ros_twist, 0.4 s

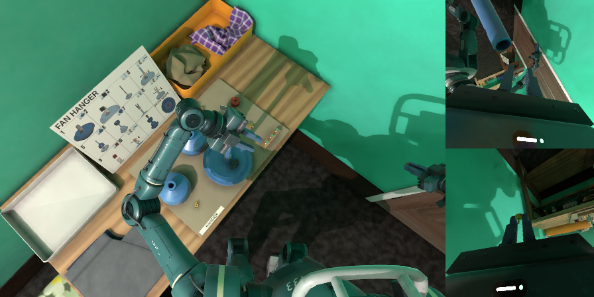R 501 -463 95, 57 36 -74, -53 85 1, 12. L 451 153 366, -7 -79 -60, 64 -50 58, 24. Base. Camera 210 221 1059, 30 2 -95, 8 -100 0

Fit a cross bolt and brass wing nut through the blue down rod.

right_twist: {linear: {x: 0.000, y: 0.000, z: 0.000}, angular: {x: 0.00, y: 0.00, z: 0.00}}
right_gripper: {position: 0.000}
left_twist: {linear: {x: 0.011, y: -0.098, z: -0.026}, angular: {x: 0.43, y: 0.31, z: 0.10}}
left_gripper: {position: 0.024}
cmd_vel: {linear: {x: 0.000, y: 0.000}, angular: {z: 0.000}}
